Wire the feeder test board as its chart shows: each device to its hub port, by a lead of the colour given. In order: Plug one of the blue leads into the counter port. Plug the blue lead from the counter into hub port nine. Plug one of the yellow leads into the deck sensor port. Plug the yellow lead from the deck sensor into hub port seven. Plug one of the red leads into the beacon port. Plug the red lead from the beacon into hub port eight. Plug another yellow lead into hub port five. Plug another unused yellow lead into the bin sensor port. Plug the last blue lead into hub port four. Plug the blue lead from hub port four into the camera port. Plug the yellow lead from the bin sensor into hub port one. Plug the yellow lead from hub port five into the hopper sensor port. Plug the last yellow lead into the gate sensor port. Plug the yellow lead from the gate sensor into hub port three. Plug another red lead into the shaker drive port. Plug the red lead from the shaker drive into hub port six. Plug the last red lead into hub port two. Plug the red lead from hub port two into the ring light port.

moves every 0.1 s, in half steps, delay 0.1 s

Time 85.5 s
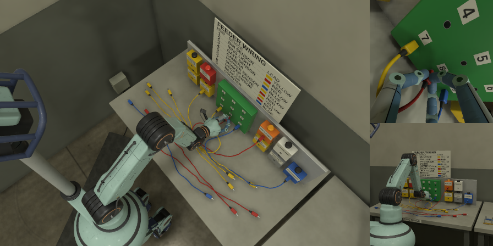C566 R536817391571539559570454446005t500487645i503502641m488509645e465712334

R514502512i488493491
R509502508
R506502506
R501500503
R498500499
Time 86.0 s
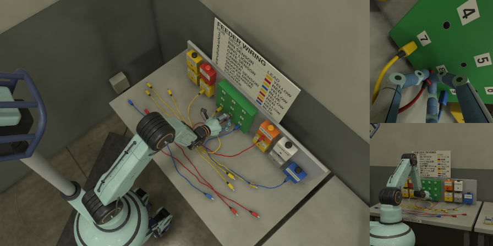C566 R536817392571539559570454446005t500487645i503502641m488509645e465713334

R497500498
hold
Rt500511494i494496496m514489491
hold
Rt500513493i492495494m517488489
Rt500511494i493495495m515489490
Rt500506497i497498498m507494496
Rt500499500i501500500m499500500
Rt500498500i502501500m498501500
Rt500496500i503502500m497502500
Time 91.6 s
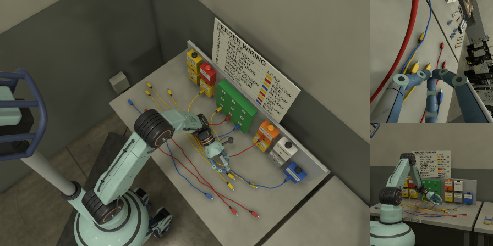C566 R532815325553550431446457428004t500490647i509505647m492505647e462712336

R517530489500470500500
R511534491500474500500
R506536494500484500500
R504532498t500495500i505503500m495503500
R504518501t500488500i510506500m489506500
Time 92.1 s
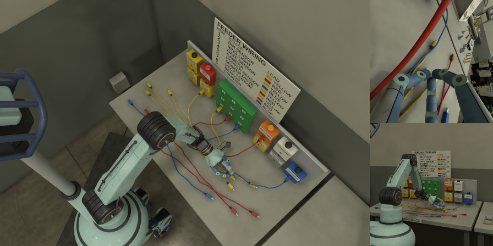C566 R536823323566550444463456418004t500489647i509505647m491505647e465713335

R502508501
R500502500
Rt500498500i503502500
hold
hold
R500506500
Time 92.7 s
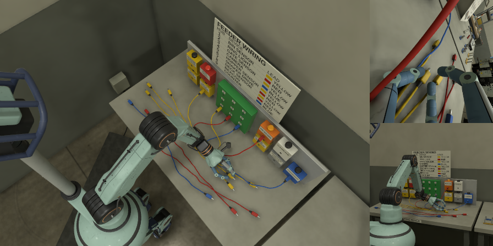C566 R537825323566550444463457418028t500478647i519511647m481511647e466715335

R500512500
R499514502
R499512502t500501500i498499499m502499499
R500510500t500504499i494497498m506496498
R500510500t500504500i496497500m504497500
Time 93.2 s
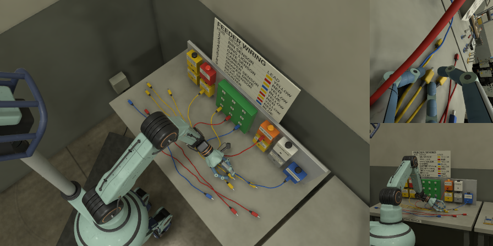C566 R537828324566550444463457418026t500479646i518510646m482511646e467717336

R498510499t500502500i497498499m503497499
R498510499t500509496i488493493m511492493
Rt500515492i479488487m519487487
Rt500519490i477487484m523484483
Ri485491489
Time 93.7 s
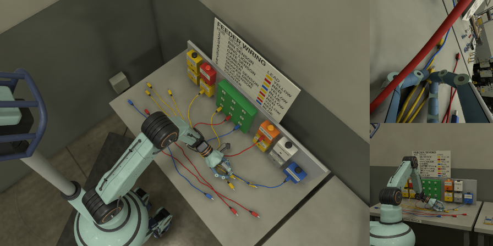C566 R536829324566550444463457418005t500487644i504502640m491510644e467718337

R499500497i485491489m521483484
R501494498t500517490
R501482498t500518490m522482483
R500468500t500516492i488493492m519484486
R500456500t500512494i493496496m515486490
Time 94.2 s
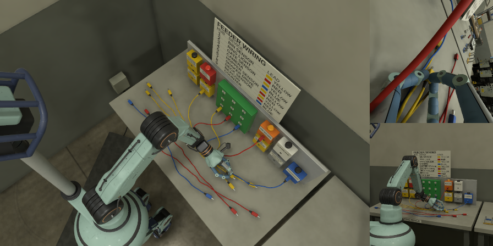C566 R536826323566550444463457418004t500487644i503501640m491510644e467717336

R500452500i492496495
R500458500t500513493
R500468500
R500484500
R500494500
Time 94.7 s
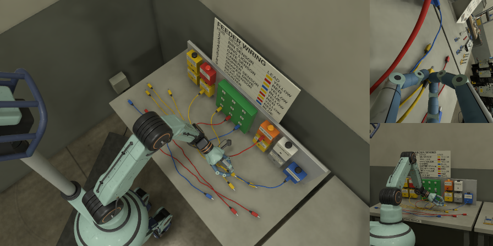C566 R536816324566550444463457418004t500487645i503501640m491510645e462709332

hold
hold
R491488496
R483476493500498500500
R477462502498488499500
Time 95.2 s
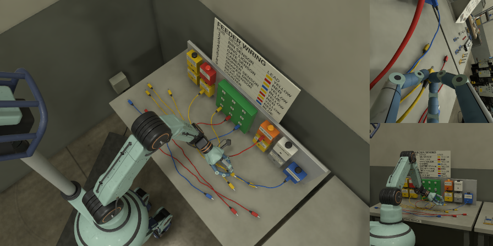C566 R535814323566550444463457418004t500487645i503501640m491510645e461707332

R476454511499478497500
R477450521498470496500
R480448527498464496500
R482450534498464496500
R483452539498464496500
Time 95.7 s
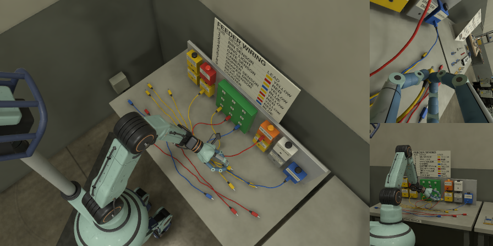C566 R530801328579547462484456412004t500487645i503501640m491510645e451696326

R485454545498464496500
R487458549498462496500
R486464553499462497500
R488470554501464496500t500514493i491495494m517485488
R489476557501462496500
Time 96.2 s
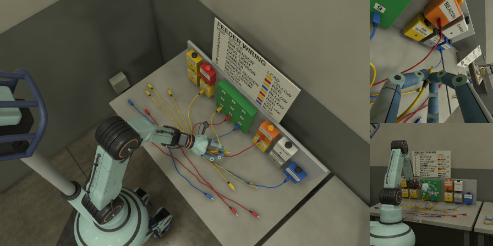C566 R526790342589544490513455412004t500487645i503501640m491510645e441687319

R489482560501462496500t500517491i488494491m519484485
R486490561501462496500t500519489i486493489m521482483
R489498560501462496500t500520488i485492488m522482482
R492506559502462497500
R495514559502462497500
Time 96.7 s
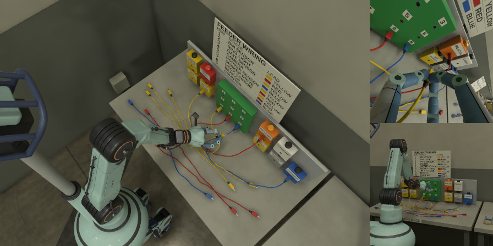C566 R523787359589540522540454421003t500487645i502501640m492510645e438685316

R500520558502462497500
R504526555502462497500
R510530554503462495500
R517534554503464495500
R527538554501474498500
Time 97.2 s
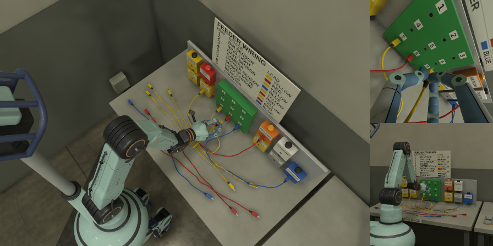C566 R523793376578536551563453438003t500487645i502501640m492511645e446690320

R534536554503486499500
R530528542m521480482
R524518525500498500500
R514508512
Rt500515492i491496494m515484488
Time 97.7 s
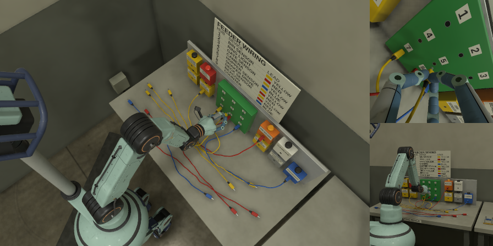C566 R530800387573535559568453444003t500487645i502501640m492510645e455699327

Rt500513493i493497495m513484489
hold
R502500501
R509500508504506498500
R514500514505510496500
